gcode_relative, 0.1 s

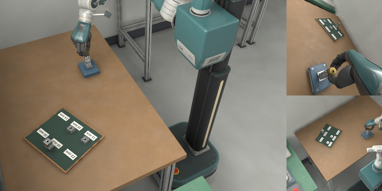R 444 -303 115, 1 0 -100, 73 68 1, 20, tips 15 29 124, 23 65 125, 6 64 125, -10 42 56, -22 41 51. Base. Camera 720 777 975, -33 -60 -73, -89 46 1

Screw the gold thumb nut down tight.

G91 G1 X0.0 Y0.0 Z0.0 A0.0 B0.0 C0.0 S5.3
M100 (thumb) -1.5 -5.2 2.2
M100 (index) 0.5 2.0 1.1
M100 (middle) 0.0 1.8 2.0
